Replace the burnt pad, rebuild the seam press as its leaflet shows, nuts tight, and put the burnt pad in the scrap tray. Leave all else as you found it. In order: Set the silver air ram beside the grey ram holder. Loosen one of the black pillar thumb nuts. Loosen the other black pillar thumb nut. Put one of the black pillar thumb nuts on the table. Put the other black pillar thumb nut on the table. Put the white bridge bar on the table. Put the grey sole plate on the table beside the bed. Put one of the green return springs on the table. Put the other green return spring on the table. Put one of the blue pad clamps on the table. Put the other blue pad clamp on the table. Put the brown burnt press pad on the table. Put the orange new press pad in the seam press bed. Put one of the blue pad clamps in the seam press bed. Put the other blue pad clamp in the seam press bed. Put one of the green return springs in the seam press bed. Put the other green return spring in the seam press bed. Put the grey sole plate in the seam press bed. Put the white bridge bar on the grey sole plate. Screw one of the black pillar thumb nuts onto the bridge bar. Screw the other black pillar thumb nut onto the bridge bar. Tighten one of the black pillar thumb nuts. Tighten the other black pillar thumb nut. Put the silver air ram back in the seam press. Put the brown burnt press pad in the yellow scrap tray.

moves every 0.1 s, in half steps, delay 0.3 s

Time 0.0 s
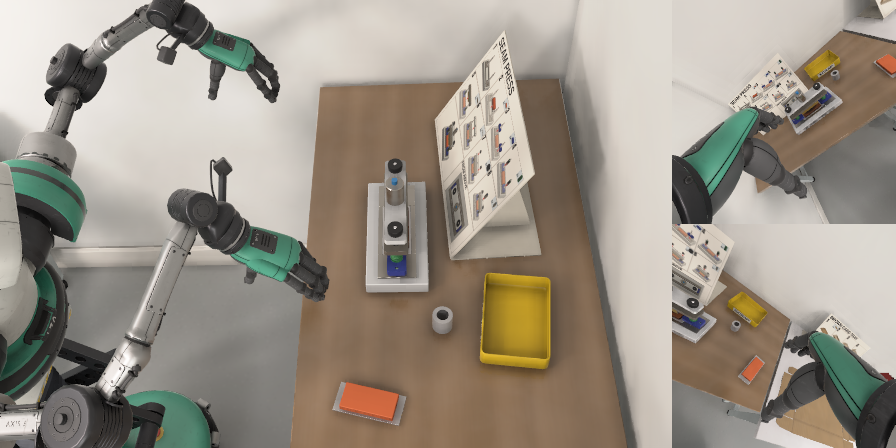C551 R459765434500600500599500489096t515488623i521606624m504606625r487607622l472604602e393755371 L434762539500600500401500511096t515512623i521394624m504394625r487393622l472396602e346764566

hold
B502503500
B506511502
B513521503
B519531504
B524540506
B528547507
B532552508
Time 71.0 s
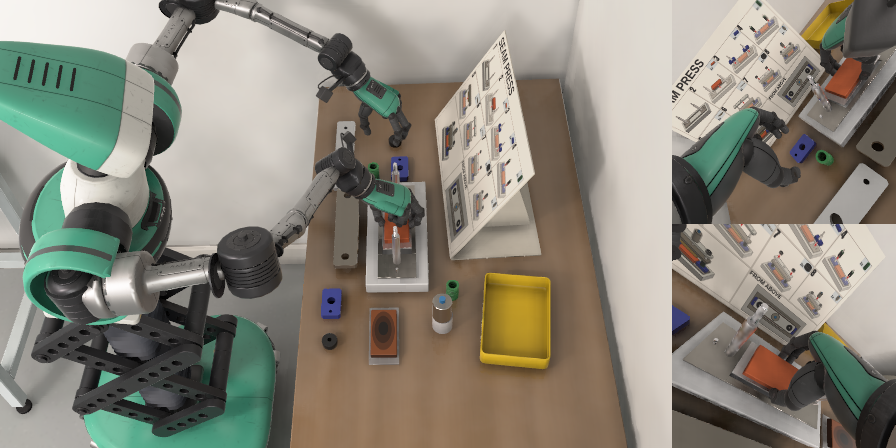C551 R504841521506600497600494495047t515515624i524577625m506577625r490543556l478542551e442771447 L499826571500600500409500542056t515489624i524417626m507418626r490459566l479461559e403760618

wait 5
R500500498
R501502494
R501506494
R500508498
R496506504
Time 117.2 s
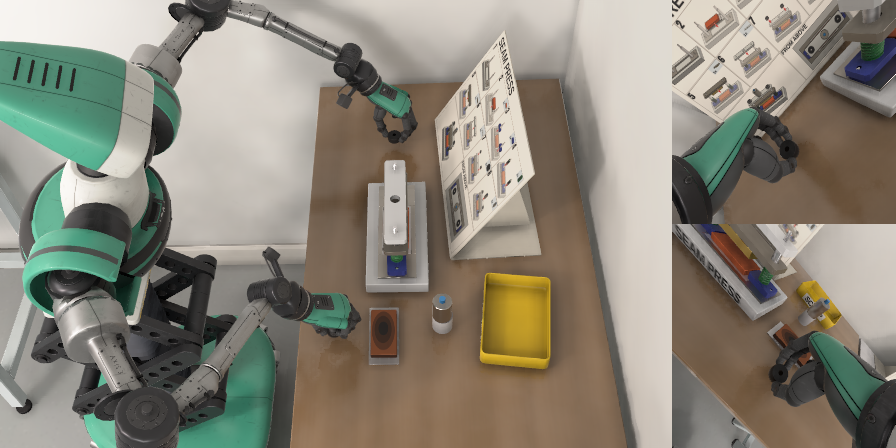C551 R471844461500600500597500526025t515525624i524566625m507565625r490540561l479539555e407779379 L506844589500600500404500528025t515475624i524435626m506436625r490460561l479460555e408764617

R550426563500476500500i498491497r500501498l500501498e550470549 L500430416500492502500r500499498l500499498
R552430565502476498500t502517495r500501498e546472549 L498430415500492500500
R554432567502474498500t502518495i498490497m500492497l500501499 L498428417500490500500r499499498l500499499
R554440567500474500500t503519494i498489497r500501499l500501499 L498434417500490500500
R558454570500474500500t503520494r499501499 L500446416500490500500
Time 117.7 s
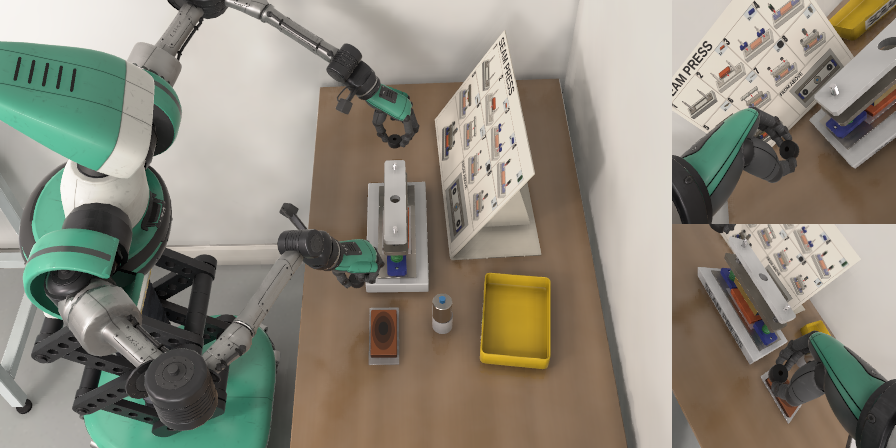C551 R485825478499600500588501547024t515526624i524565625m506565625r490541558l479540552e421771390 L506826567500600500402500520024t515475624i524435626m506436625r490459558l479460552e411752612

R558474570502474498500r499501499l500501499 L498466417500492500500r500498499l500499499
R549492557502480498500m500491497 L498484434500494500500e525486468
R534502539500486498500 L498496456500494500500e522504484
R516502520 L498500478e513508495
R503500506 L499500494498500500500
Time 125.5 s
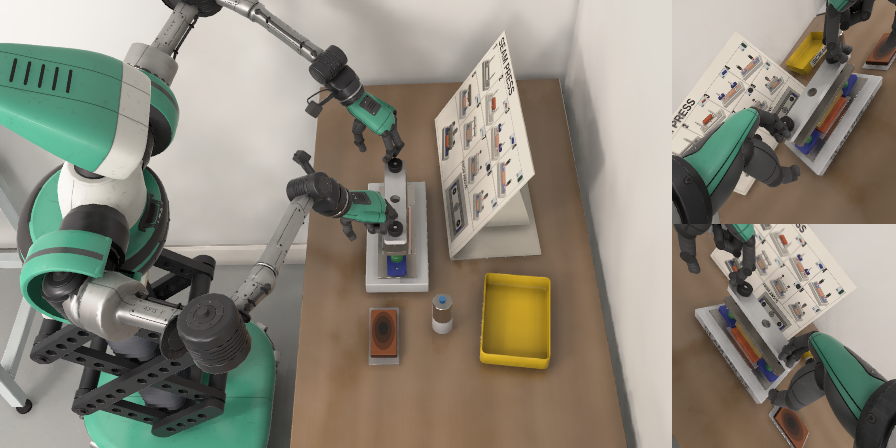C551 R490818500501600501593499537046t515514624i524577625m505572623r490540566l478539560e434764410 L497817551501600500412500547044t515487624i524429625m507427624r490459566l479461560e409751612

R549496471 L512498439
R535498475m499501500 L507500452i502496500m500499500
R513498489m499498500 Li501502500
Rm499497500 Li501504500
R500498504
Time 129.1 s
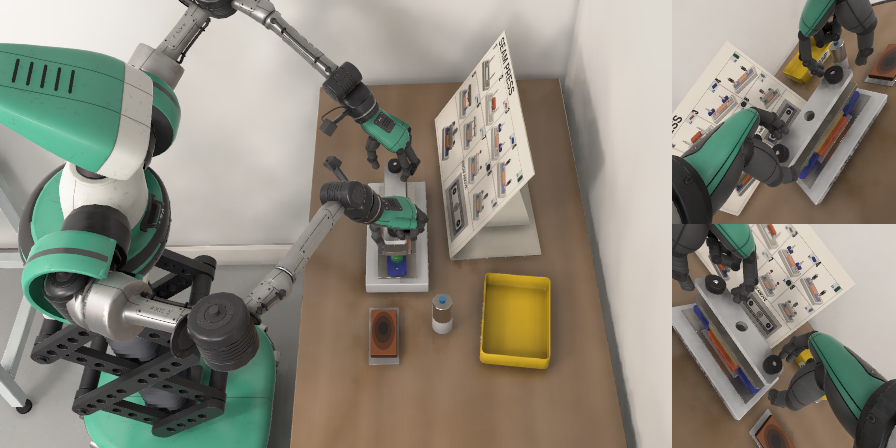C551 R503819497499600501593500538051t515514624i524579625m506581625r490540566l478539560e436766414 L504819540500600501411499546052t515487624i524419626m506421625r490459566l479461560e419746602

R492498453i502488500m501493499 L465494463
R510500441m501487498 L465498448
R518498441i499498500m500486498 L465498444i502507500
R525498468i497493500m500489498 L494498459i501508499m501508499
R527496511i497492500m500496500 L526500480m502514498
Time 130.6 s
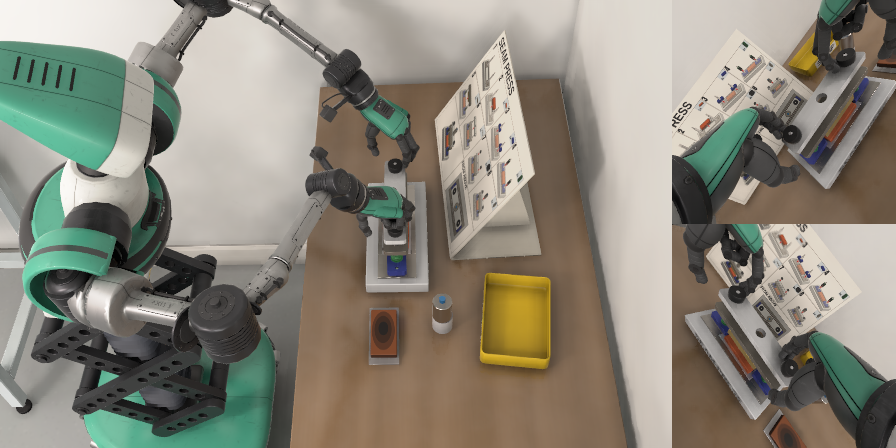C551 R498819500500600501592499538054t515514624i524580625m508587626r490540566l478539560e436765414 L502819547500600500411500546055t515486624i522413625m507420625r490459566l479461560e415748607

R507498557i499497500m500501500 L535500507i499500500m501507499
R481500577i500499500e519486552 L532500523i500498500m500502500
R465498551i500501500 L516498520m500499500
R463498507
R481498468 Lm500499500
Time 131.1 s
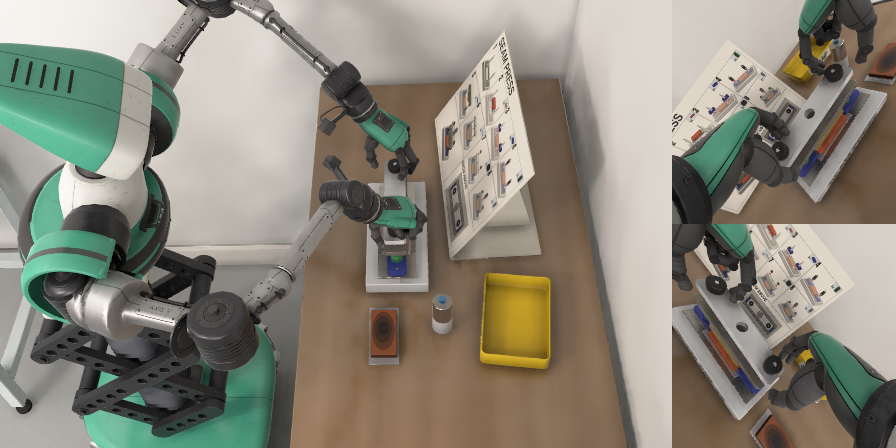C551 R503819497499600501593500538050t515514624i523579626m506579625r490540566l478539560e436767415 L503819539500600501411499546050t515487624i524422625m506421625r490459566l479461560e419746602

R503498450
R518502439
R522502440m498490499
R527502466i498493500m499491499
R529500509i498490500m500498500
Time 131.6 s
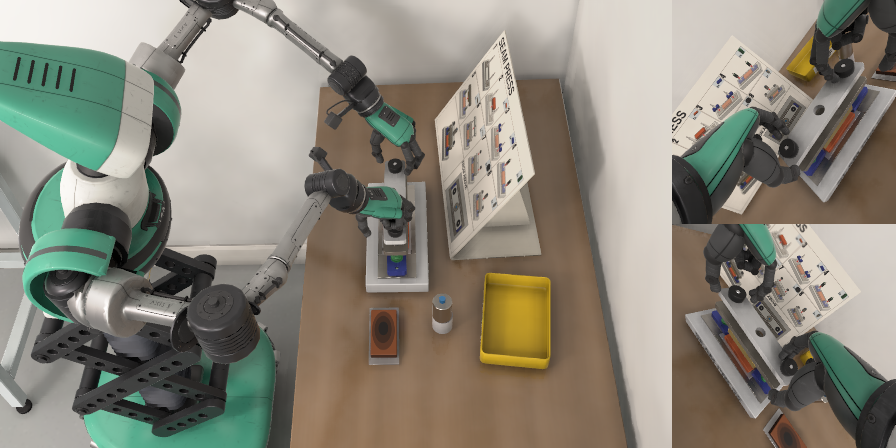C551 R497818499500600501592499538056t515514624i524580626m508589626r490540566l478539560e436765413 L505818542500600500411500546051t515487624i524420625m506420625r490459566l479461560e419747603

R507500555i500497500
R477502576i500500499
R461502551i500501500m500501500
R461500510
R474500475
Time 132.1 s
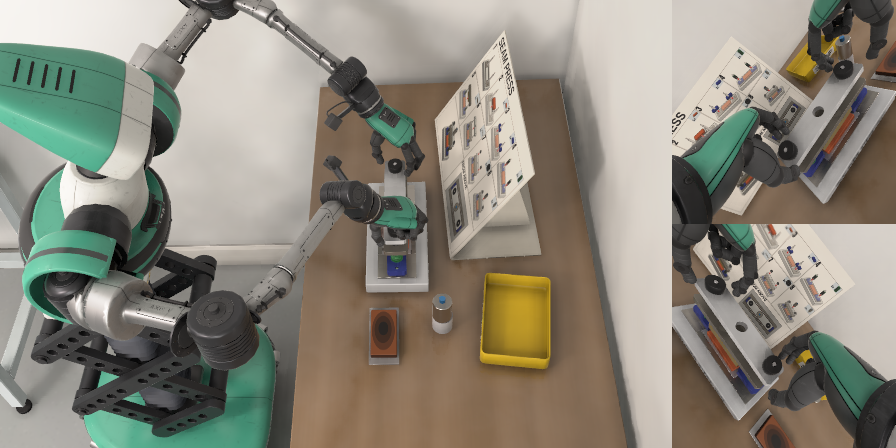C551 R503819497500600501593500538050t515514624i523578626m506579625r490540566l478539560e436766414 L505818541500600500411500546051t515487624i524420625m506420625r490459566l479461560e419747603

R492500457i502487500m501492499
R507500442i501492500m501487499
R515500443i500494499m501485498
R525502470i497490499m500487498
R530502503i495486499
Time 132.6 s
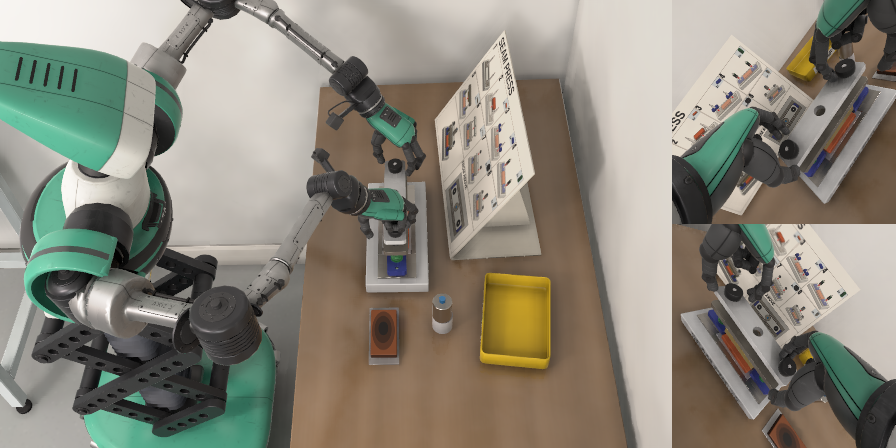C551 R498819499501600501593499538057t515514624i524581626m506590626r490540566l478539560e436765413 L505819542500600500411500546051t515487624i524420625m506420625r490459566l479461560e419747603

R513498529i497490499m500502500
R501496534i498497500m500505501
R496496524i500504501m500505501
Ri500506501
Ri501505500
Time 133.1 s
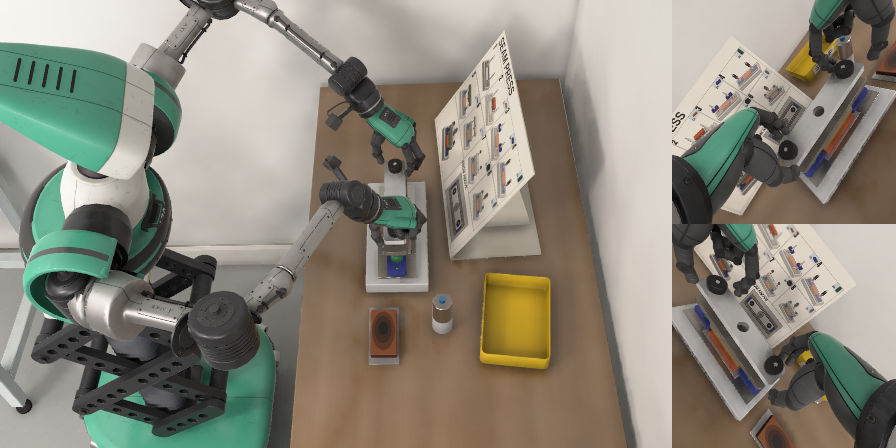C551 R503819496500600501593500538046t515514624i524574625m506575624r490540566l478539560e436766414 L505818541500600500411500547051t515487624i524420625m506420625r490459566l479461560e419747603

R500500498
hold
hold
R500498502
R500498502
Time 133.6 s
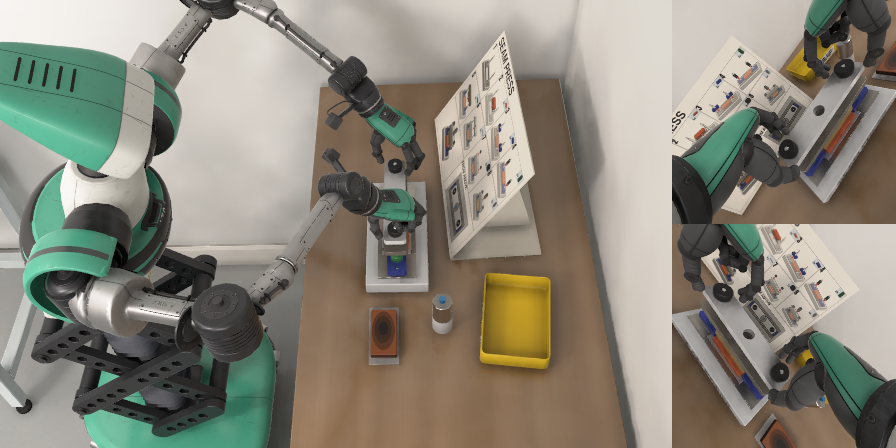C551 R503819499500600500593500538051t515514624i524579625m506580625r490540566l478539560e437766416 L505818542500600500411500546051t515487624i524420625m506420625r490459566l479461560e419747603

hold
hold
R498500500t500503500i500497500m500497500 Lt500497500i500503500m500502500
Rt500509500i500492500m500492500 Lt500491500i500508500m500508500
R500502500t500512500i500488500m500488500 L500500500t500488500i500512500m500512500
Rt500512500i500488500m500488500 Lt500489500i500512500m500512500
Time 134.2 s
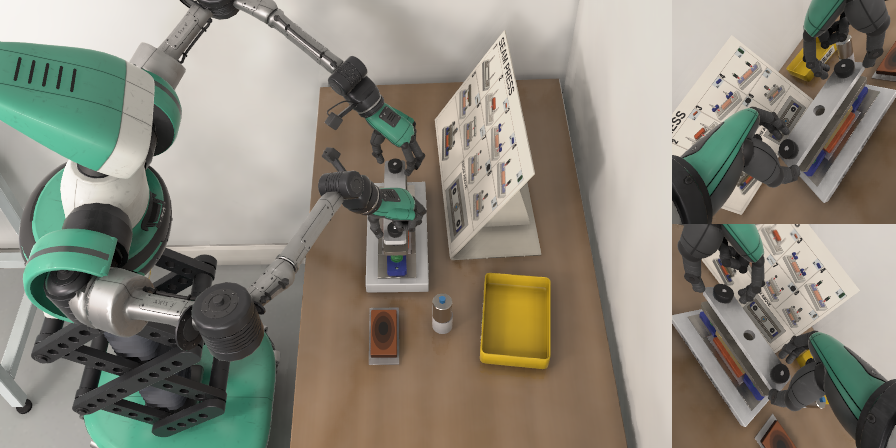C551 R503818500500600500593500538051t515514624i524580625m506580625r490540566l478539560e437766416 L505819542500600500411500546051t515487624i524420625m506420625r490459566l479461560e419747603

Rt500511500i500489500m500489500 Lt500490500i500511500m500511500
Rt500503499i499499500m500499499 Lt500495500i500501500m500505500
Rt501515495i498496498m500494497r500501498l501500498 Lt500495499i499504499m500502499r500500499
R498500500t503527490i498490496m499488494r500500497 Lt501482494i498510497m499507496r500500497l500499498
Rt504531487i498486495m499485493r500500497l501500497 Lt503471489i498516495m499513494l501500497
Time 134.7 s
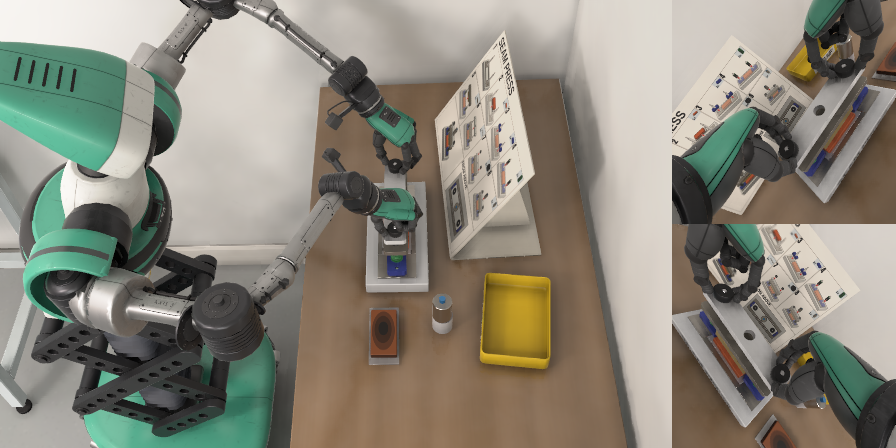C551 R503819500500600501593500538026t515526625i524567626m506567626r490540566l478539560e437766416 L505819542500600500411500546027t515475625i524433626m506434625r490459566l479461560e419747603

Rt504531488i498484495m499483493r500500497 Lt502477493i498513496m500510496r500500497l501499497
Ri498484495r500500497l501500497 Lt503477493i498515496m500511496r500500497l501499497
Rr500500497 Lt503476492r500500497
Rr500500497l500500498 Lr500500497l500500498
Rr500501497l500500498 Lr500500497l500500498
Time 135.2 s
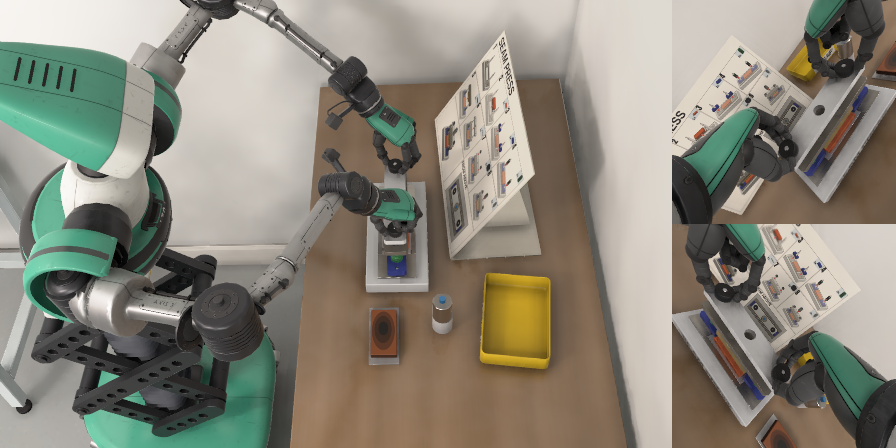C551 R503819500500600500593500538023t515528624i523566625m506567625r490540563l479539557e437766416 L505819542500600500411500546024t515473624i524434626m506435625r490459563l479461557e419747603

R500498500500502500500 L500500500500502500500
R500498500500516500500r500501498l500501498 L500498500500516500500t503474491i497515495m500512495r500499497l500499498
R500498500500532500500 L500498500500532500500t503473491l500499498
R500498500500540498500 L500498500500540500500i497516494
R500498500500542498500r500501499l500501499e506482527 L498498500500540500500t502471489i498517494m499513495r499499499l500499499
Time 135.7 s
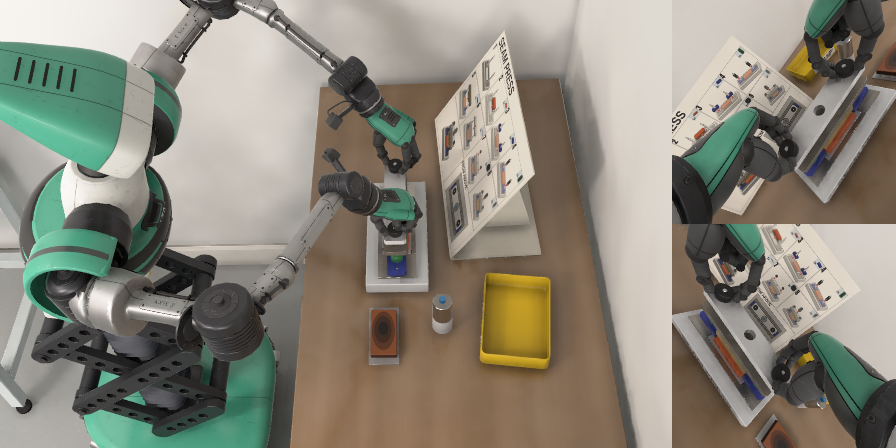C551 R503819500500600500593500538023t515528624i524566625m506567625r490541558l479539553e437766416 L505819542500600500412500547024t515474624i524434626m506435625r490459559l479460553e419747603

R500498498498542500500t509532487i498487496 L498498498500540500500t501469488i498519494m499514494
R500496496498540500500 L498498500500538500500t501467487i498520493m499515494r500499499
R500496496500530500500t513531488m499481493r499501499l500501500 L498498500500530500500r500499499
R500496496500520500500t515531488 L498498498500520500500t500468487
R500496496500516500500 L498498498500516500500t499468487i496520493
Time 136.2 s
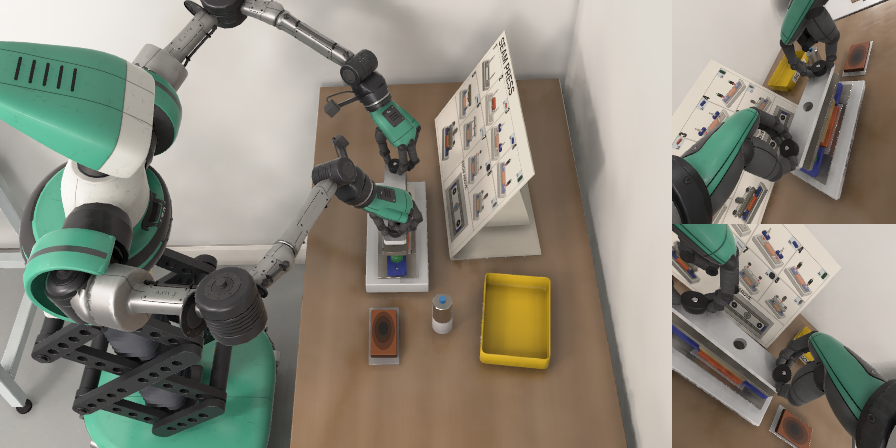C551 R503819500500600501600500506023t508528623i524564624m506568625r490542557l478541551e438763422 L505819542500600500432500573023t518473624i524434626m506436625r490458557l478458551e421755605

R498498498500498500500t516532487m499481492 L498498498500498500500
hold
hold
Rt516532487i496487495
hold
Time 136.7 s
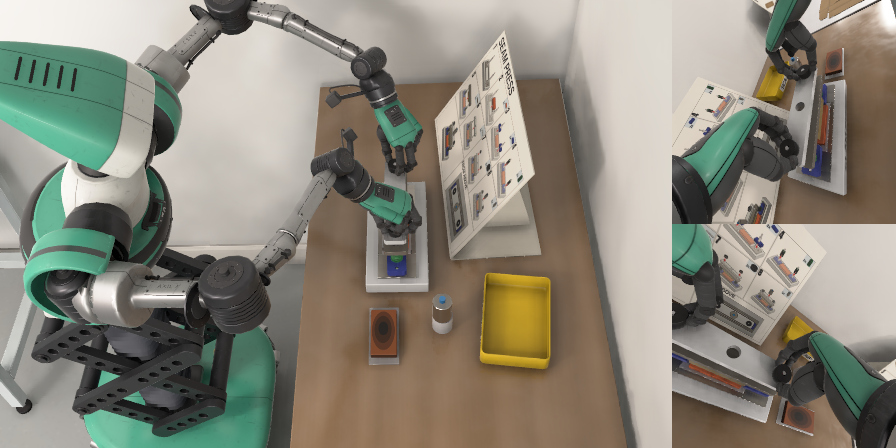C551 R503819500501600501600499491022t508528623i525563625m506568625r490542556l478542551e439762425 L505819542500600500443500583023t518473624i524434626m505437625r490457556l478458551e422758605

Rt513525491i497490496m499485494 L498498500500502500500t498468487
Rt504509498i499496499m500495498 L498498500500516500500
Rt499500500i501500500m500501500 L498498500500532500500
Rt499499500i500501500m500501500 L500498498500540500500e520504482
Rt500498500i500502500m500501500 L500498498500542500500
Rt500498500i500502500m500502500 L498498498500542500500
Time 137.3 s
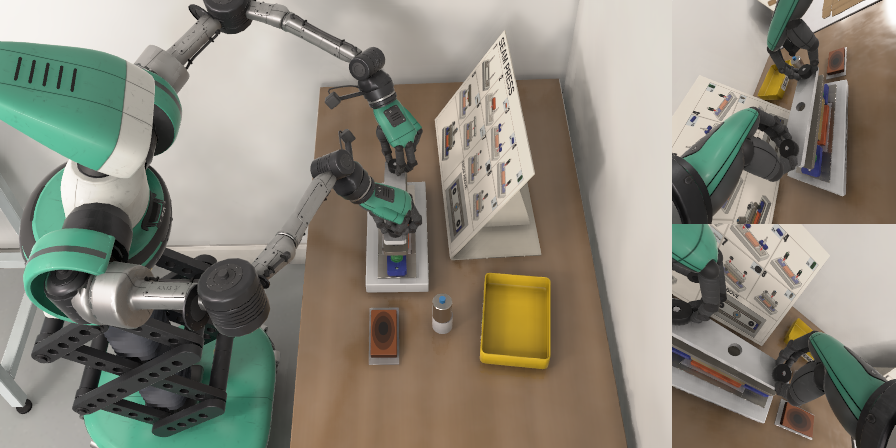C551 R503819500500600501600500494023t510528624i525564625m506568625r490542556l478542551e439762425 L505819542500600500445500584023t517473624i524434626m505436625r490457556l478458551e422758605

Rt501494500i500506500m500505500r500499501l500499501 L498498500500540500500
Rt503490500i500513500m500510500r501497503l500500503 L498498500502540500500t496468487
Rt504489500i498513500m500511499r500498506l500499504 L498498500502540500500
Rt504493500i498508500m500505499 L498498500500530500500
Ri499502500r500500503l501498504 L498498500500520500500
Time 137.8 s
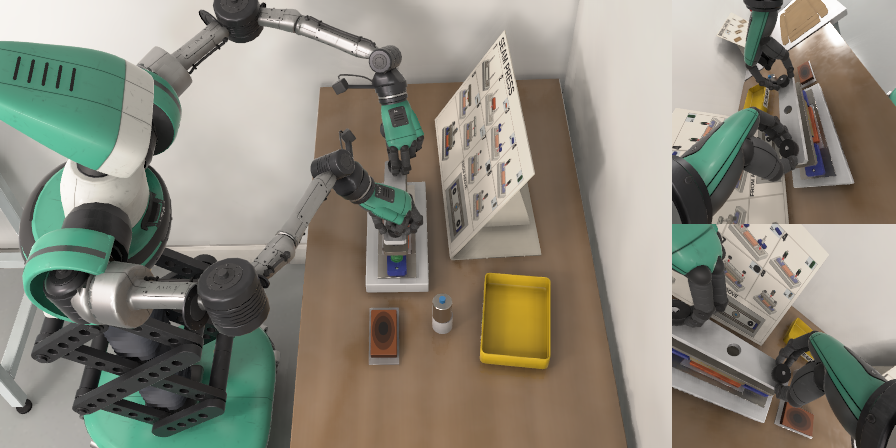C551 R503819500500600501600500493031t509524624i526568625m507572626r490542556l478542551e439762425 L505819542500600500479500598023t518473624i523434626m505437625r490457556l478458551e428761600

Rr500500502 L498498500500516500500
Rt501500500r500500502l501499503 L498498500500498500500t494468487m501513494
Rr500500502
Rr500500502l500500502
Rr500500502 Lt493468487
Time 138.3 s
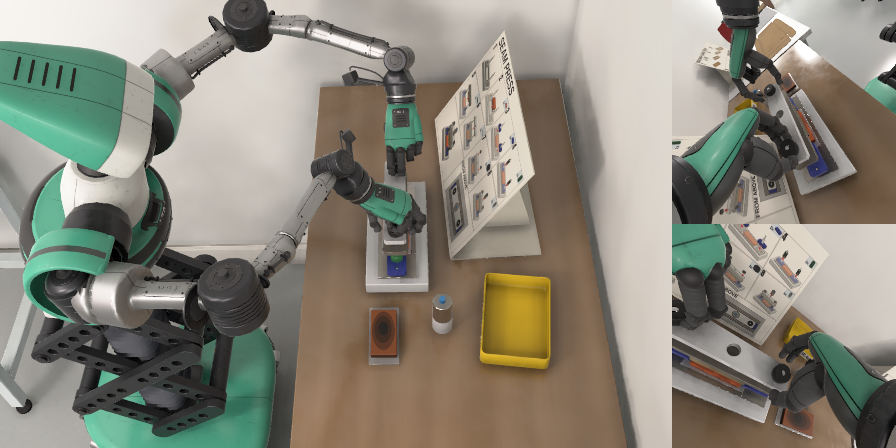C551 R503819500500600501600500493052t514514624i524580625m507581625r490540563l478539557e439762425 L505819542500600500503500600022t519473624i523433626m504437625r490457556l478458551e432763595

hold
R500498498t500497500i500503500m500502500 Lt496475491i499516495m501511495
R507488487500498500500t500495500i500505500m500504500 Lt497490497i500506498m501504498
R517476471500496500500 L498496500t500501500i499500500m500499500
R529480452500492500500 L498494500i499499500
R538494435500488500500 Lt499502500i499499500m500498500
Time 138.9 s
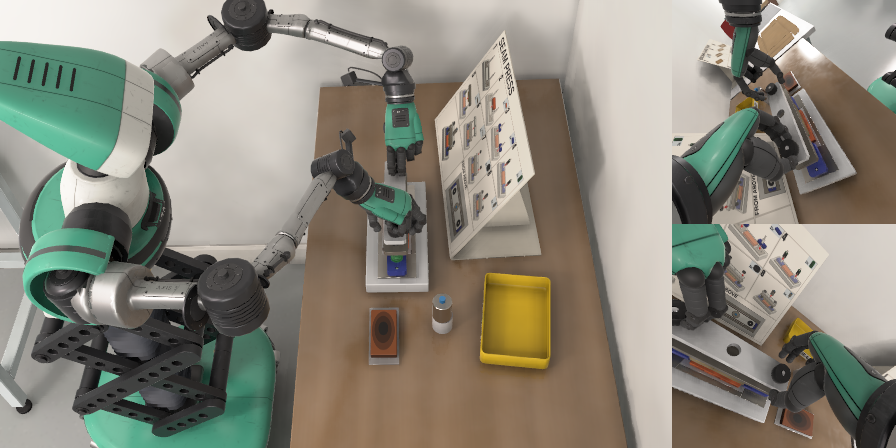C551 R503819500500600501600500493054t515512624i524581625m507582625r490540566l478539560e439762425 L505819542500600500499500600023t518473624i524433626m505437625r490457556l478458551e432763596

R548516422500486500500 L498492500500500500500t499502500i500498500m500498500
R552530417500486500500 L498490502500498500500t499505500i500496500m500495500r500500501l500500501
R554538413500486500500 L497482508500492500500t498509500i500491500m500489500r500502504l501502503
R554538413500486498500 L497474516500482500500t498511500i500489500m501487500r500501503l501503504
R545540428500490498500 L494474526500474500500t498508500i500493500r500502506l500501504
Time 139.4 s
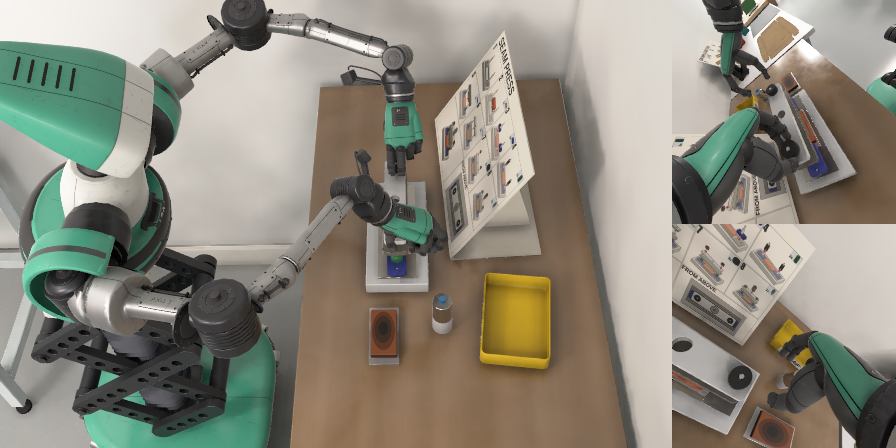C551 R513818484500600500600500502061t514509624i524585625m507584625r490540566l478539560e436763416 L505817542500600500499500600030t518476624i523430626m505433625r490457556l478458551e432762596

R531542449500492500500 L491480531500466500500t499504500l500500503
R515548473 L491488535500462500500t499501500r500500504l500500503
R505552490 L493492533500462500500r500500502
R500546498500500498500 L493496533500462500500r500500502l500500502
R500534500 L493498533500462500500r500500502
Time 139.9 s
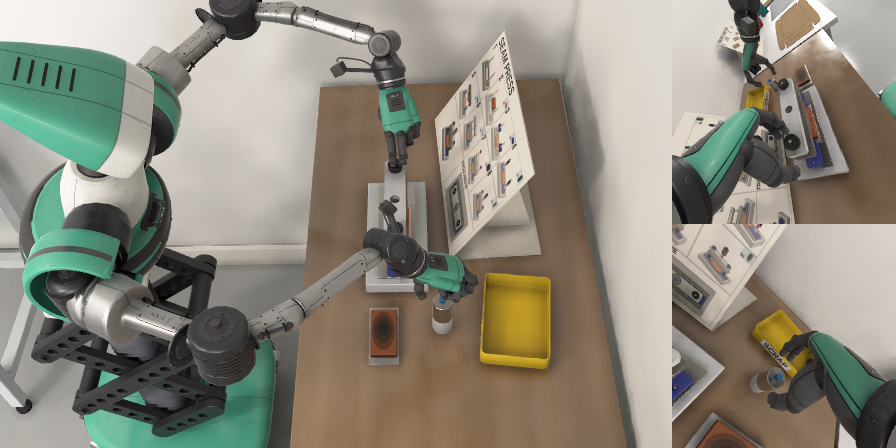C551 R524829466499600500599500513061t514509624i524585625m507584625r490540566l478539560e434771409 L504812548500600500477500597053t516487625i523420626m506420625r490460563l478460556e426759602

R500518502 L493504533500462500500
R500506502 L491512535500462500500r500500501l501501501
L491522535500462500500
L491530535500462500500
L491534533500462500500
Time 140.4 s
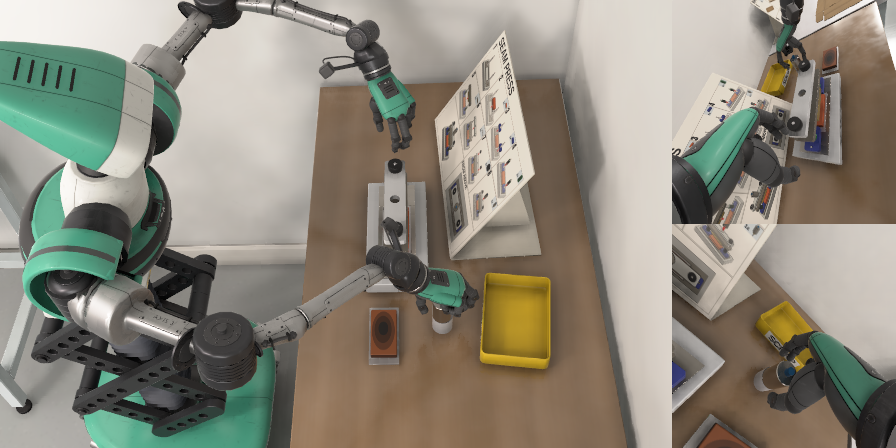C551 R525838465500600500599500513061t514509624i524585625m507584625r490540566l478539560e434776409 L502812557500600500444500583053t515488624i523420626m506419625r490460566l478460559e416758611

L491536533502462500500
L491534531502464500500
L493532529500466500500
L494524524500472500500
L495516516500480500500
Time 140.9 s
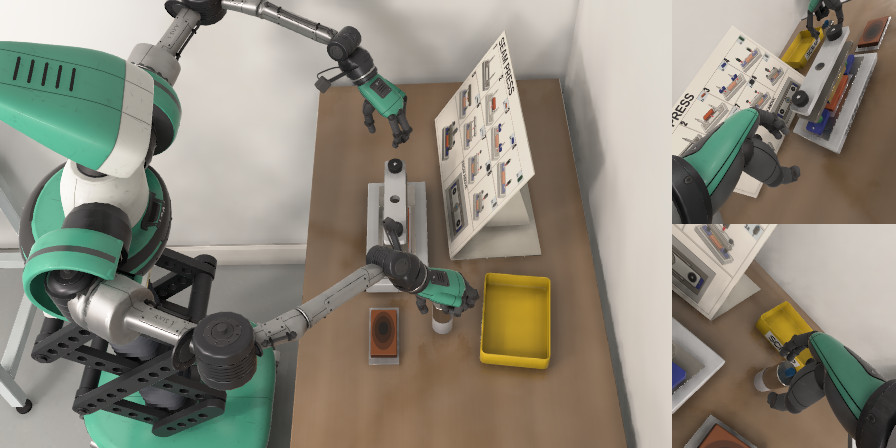C551 R525838465500600500599500513061t514509624i524585625m507584625r490540566l478539560e434776409 L500821566500600500419500559053t515488624i523420626m506419625r490460566l479461560e407759616

L497508508
hold
hold
hold
hold
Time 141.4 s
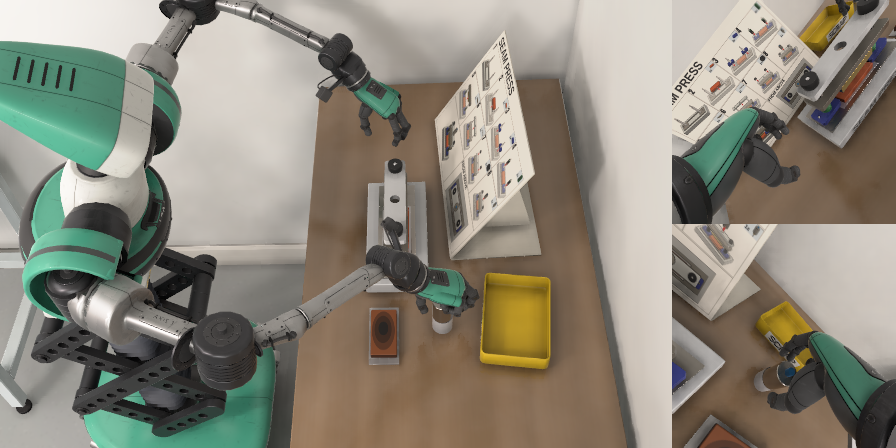C551 R525838465500600500599500513061t514509624i524585625m507584625r490540566l478539560e434776409 L499826570500600500410500543053t515488624i523420626m506419625r490460566l479461560e403760618

hold
hold
R498498498
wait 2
R500500500
Rt501504500i500497500m500498500
Rt501510500i500492500m500492500
R498498502t500514500i500487500m500488500
Rt500512500i500488500m500489500
R498496500t500510500i500488500m500489500
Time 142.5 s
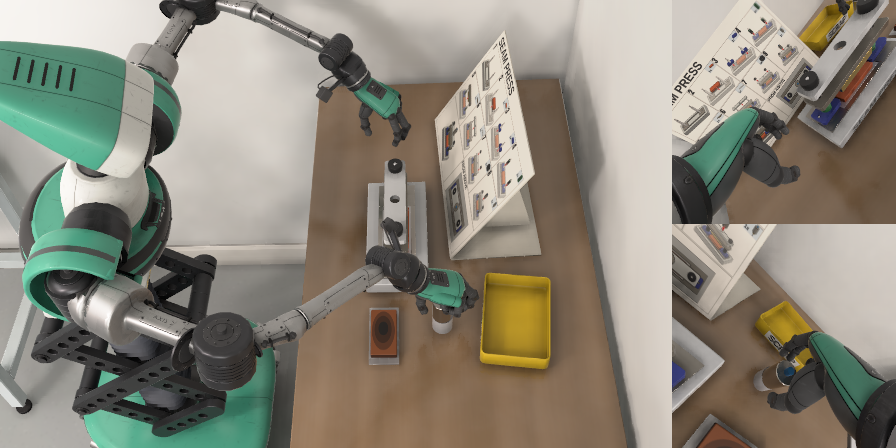C551 R525838465500600500599500513060t515510624i524584625m507584625r490540566l478539560e434776409 L499826570500600500410500543053t515488624i523420626m506419625r490460566l479461560e403760618

Rt501500500i499500500m499500500
Rt501509498i499497499m499497499r500501498l501500498
Rt502520495i498492498m499492497r500500497
Rt502526492i499488497m500488496r500500497l501500497
Rt501523493i499488497r500500497
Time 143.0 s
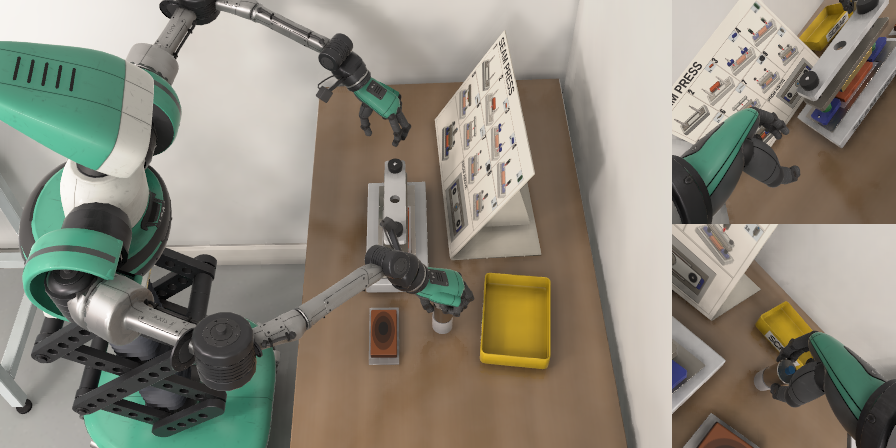C551 R524838465500600500599500513033t515522624i524570626m506571625r490540566l478539560e434775409 L499826570500600500410500543053t515488624i523420626m506419625r490460566l479461560e403760618

Rt501525492i498484496m500486495r500500497l501500497
R498490500r500500497
R498480500r500500497l500500498
R500456502t502526492i498486497r500501497l500500498
R499436506
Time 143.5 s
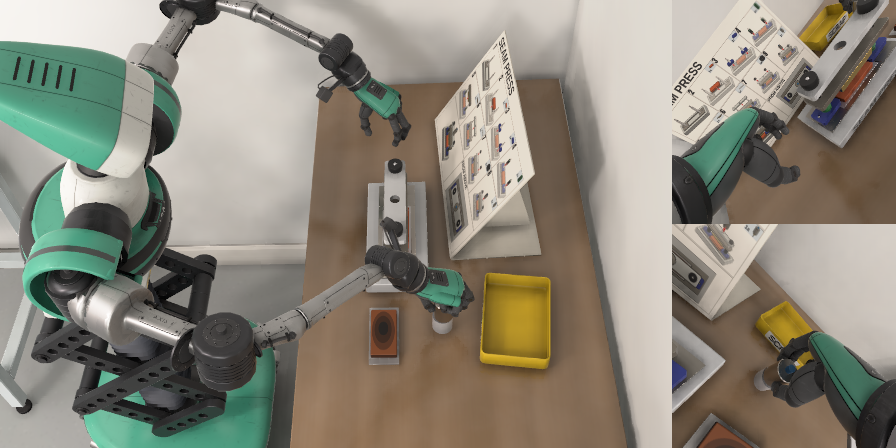C551 R524838465500600500599500513030t515525624i524570625m506571625r490540562l479539556e434775408 L499826570500600500410500543053t515488624i523420626m506419625r490460566l479461560e403760618

R492428523i499486496m500487496r500501498l500501498
R482434546
R473432570
R470432582r500501499l500501499
R466432587e512456545
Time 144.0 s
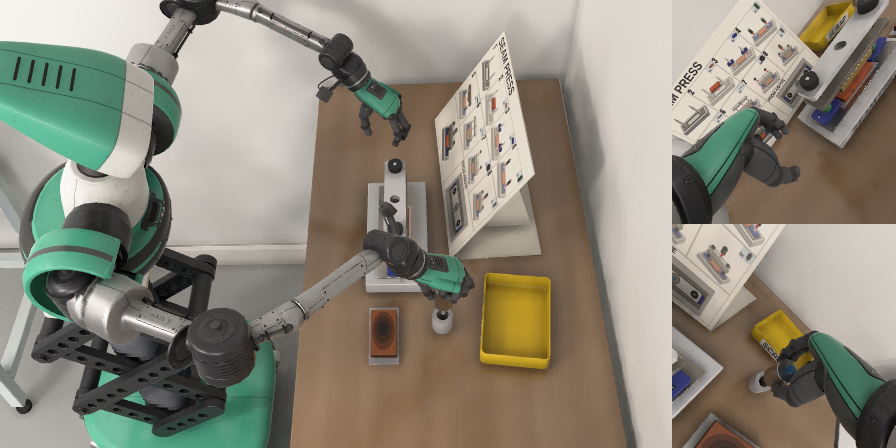C551 R524826467500600501599500513030t515525624i524569626m506570625r490541558l479540553e434771408 L499826570500600500410500543053t515488624i523420626m506419625r490460566l479461560e403760618

R463430589e509454549
R462430587t503527491r499501499l500501499e509462551
R464436585
R466458585
R467482589
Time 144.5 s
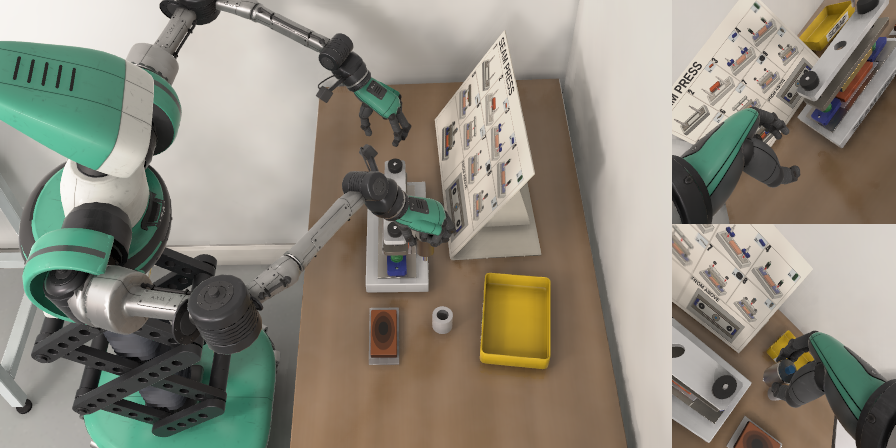C551 R516809488500600500599499513030t514525624i525569625m506570625r490542556l478541551e437761418 L499826570500600500410500543053t515488624i523420626m506419625r490460566l479461560e403760618

R467502589
R470514586
R476530560
R487544531
R495538510500500500500
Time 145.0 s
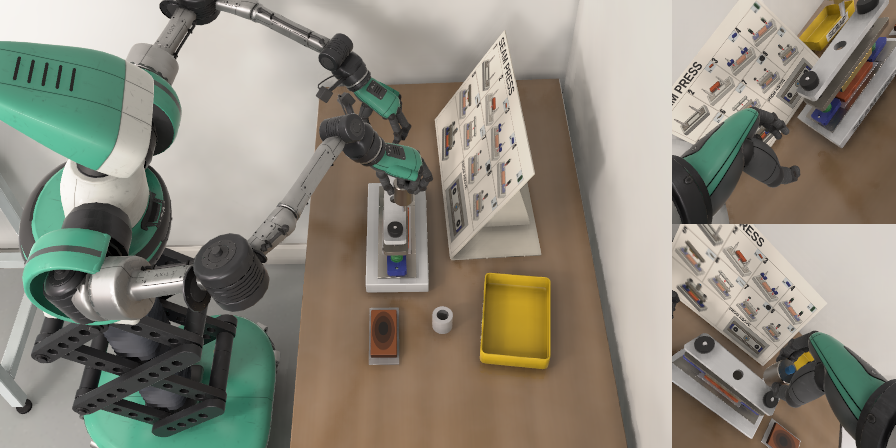C551 R507800512500600500599500513030t514525624i525569625m506570625r490542556l478542551e439756434 L499826570500600500410500543053t515488624i523420626m506419625r490460566l479461560e403760618

R500524504
R500510502
hold
Rt504527491r500501500
hold
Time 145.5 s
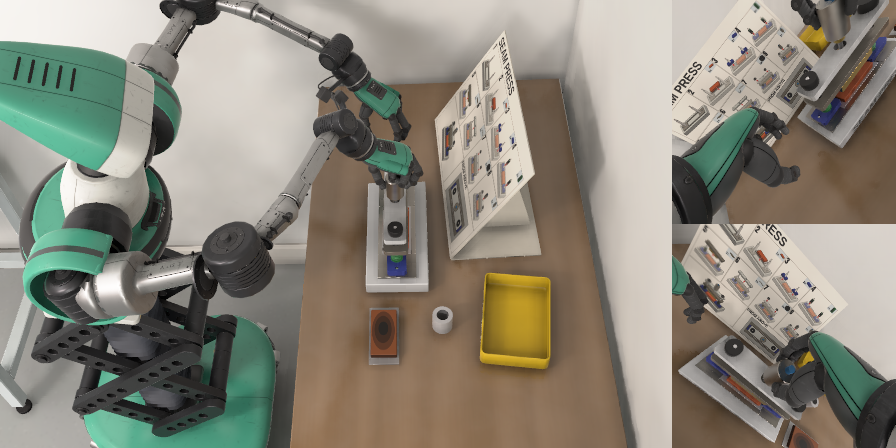C551 R504809520500600500599500513030t514525624i525569625m506570625r490542556l478542551e440759440 L499826570500600500410500543053t515488624i523420626m506419625r490460566l479461560e403760618

hold
R498500500
R498504500
R498506502
R500506502
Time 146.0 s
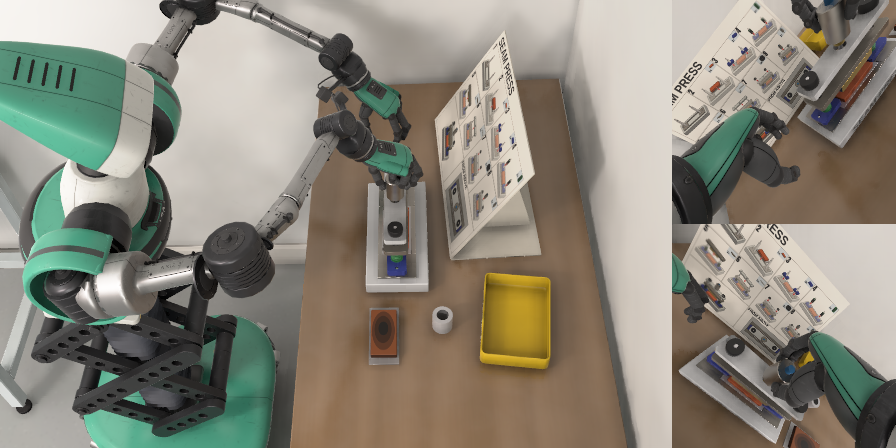C551 R504810521500600500599500513030t515525624i525569625m506570625r490543556l478542551e440759440 L499826570500600500410500543053t515488624i523420626m506419625r490460566l479461560e403760618

R500506500
R500506500
hold
hold
hold
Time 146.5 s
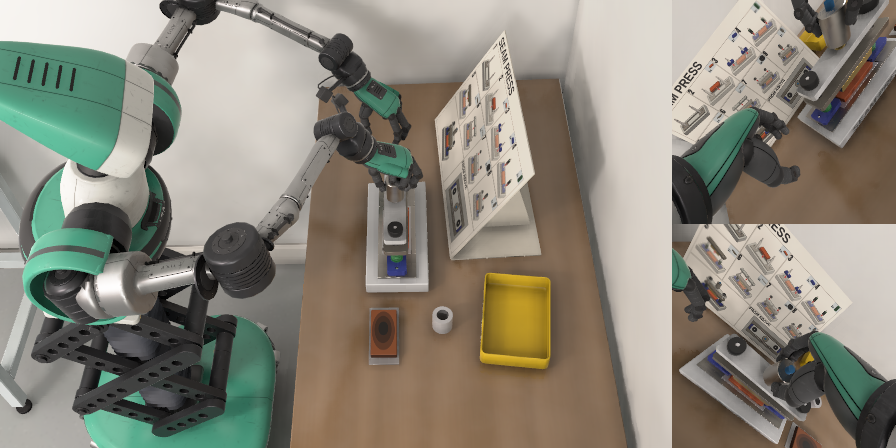C551 R504811521500600500599500513030t515525624i525569625m506570625r490543556l478542551e441760441 L499826570500600500410500543053t515488624i523420626m506419625r490460566l479461560e403760618

hold
R498506500
R498512500
R500510500
hold
hold
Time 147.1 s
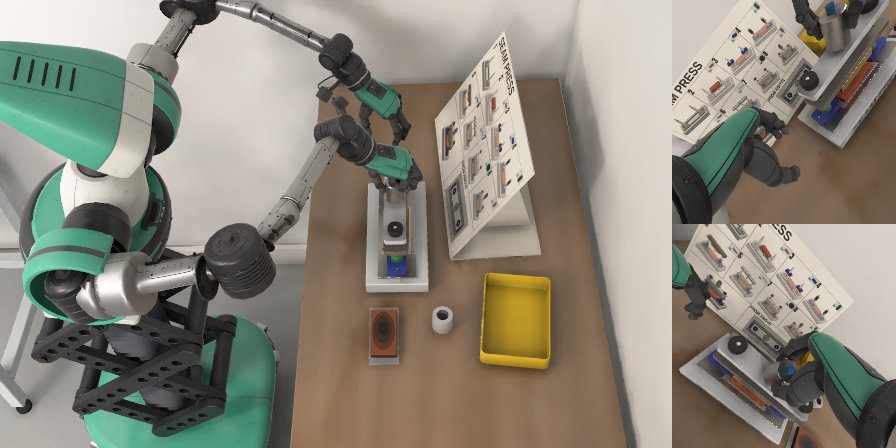C551 R504813521500600500599500513030t515525624i525569625m506570625r490543556l478542551e441760441 L499826570500600500410500543053t515488624i523420626m506419625r490460566l479461560e403760618

Rt503520494i498490497m500490497 L495478506500492500500t500502500i500497500m500497500
R500498500t501507498i499496499m500497499 L489454509500486500500t500504500i500496500m500496500
Rt500499500i500501500m500501500 L485430513500480500500
R500496500i500501500m500502500 L483418512500478500500t500502500
R498494498t500499500i500502500m500502500 L483426510502482500500
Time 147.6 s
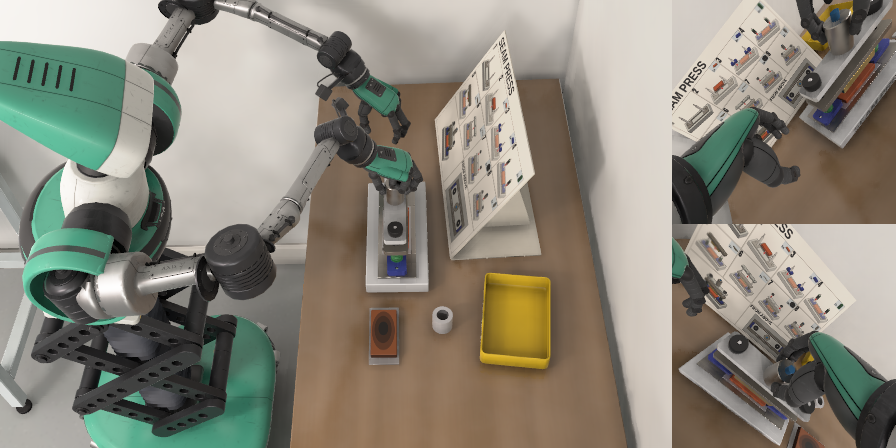C551 R504814521500600500599500513030t515524624i525569625m506570625r490543556l478542551e441761441 L498823571500600500408500540055t515488625i523418626m506418625r490460566l479461560e403760619

R499488494t500499500i500502500m500502500 L487448507502486502500
R498472482500502500500t500495500i500506500m500505500r500499501l500499501 L492472503500492502500
R495462467500504500500t500490500i499512500m500510500r500499502
R491472447500504500500t500485500i499517499m500515500r500498506l501498505
R489492427500506502500i499512500m500511500r500499504l501499504
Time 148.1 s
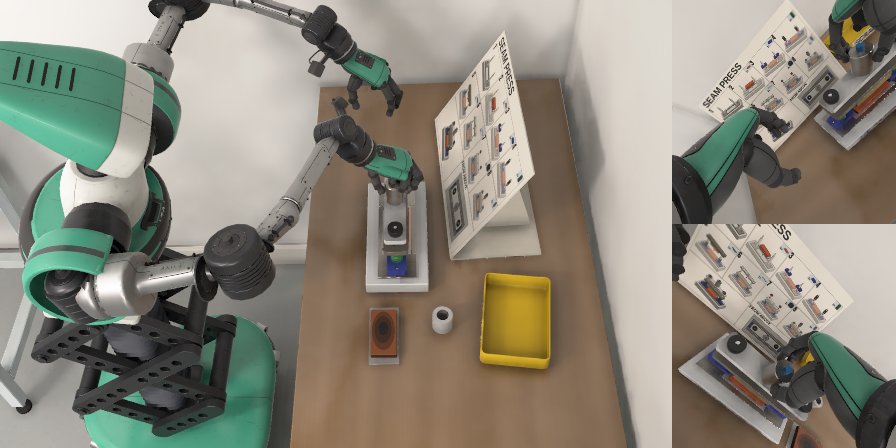C551 R504812520500600500599500513036t515521624i525572625m506573625r490543556l478542551e441760440 L494806574500600500403500525060t515491625i523416626m506416625r490460566l479461560e396759621

R489514407500508502500i500505500r500497504l501499506
R490530397500508500500r500499505
R488542396500508500500i500499500l501499504
R485550402500508502500r500501503l500500502
R486564412500506502500l500500501
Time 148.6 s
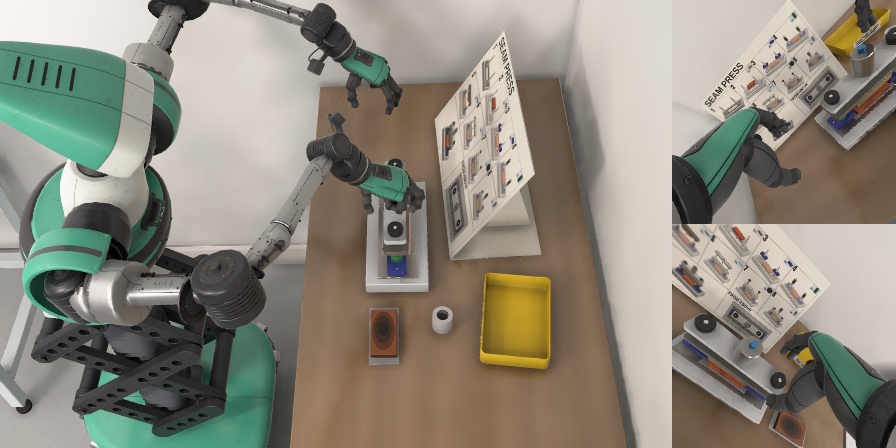C551 R501809502500600500600500507067t515506624i524589625m506588625r490540562l478540557e438758425 L494806574500600500403500524060t515491625i523416626m506416625r490460566l479461560e396759621

R487576420498506502500
R489582427500506500500
R489584427500506500500e474528453
R487582428500506500500
R488576435500506500500
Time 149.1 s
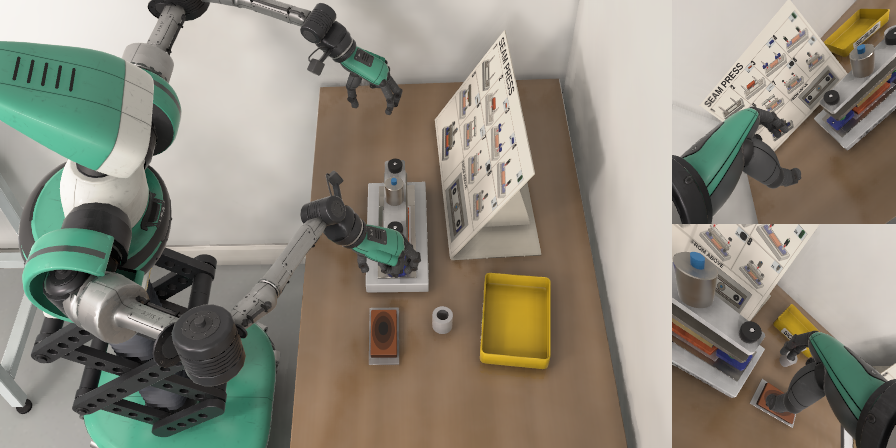C551 R498826478500600500600500501067t515506624i524588625m506588625r490540566l478539560e431764405 L494806574500600500403500524060t515491625i523416626m506416625r490460566l479461560e396759621

R491558447
R493538463 L500500500
R496518482498502500500
hold
R500500500
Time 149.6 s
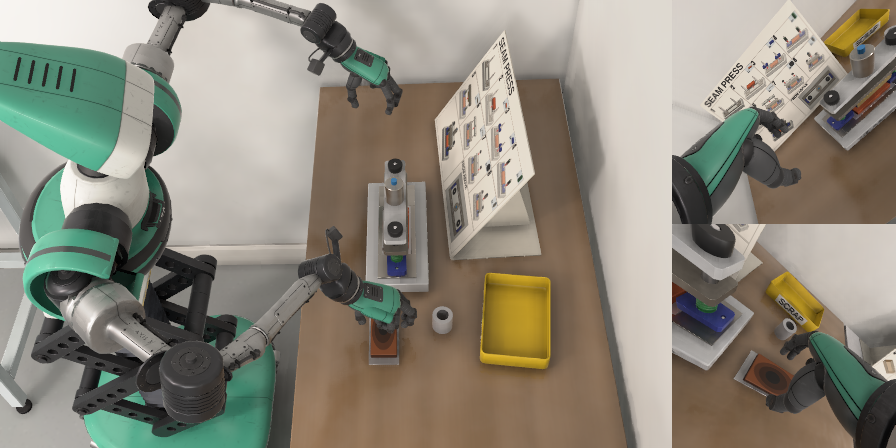C551 R495845461500600501600500496067t515506624i524588625m506588625r490540566l478539560e424772394 L494806574500600500403500524060t515491625i523416626m506416625r490460566l479461560e396759621

hold
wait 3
L498498498
hold
hold
hold
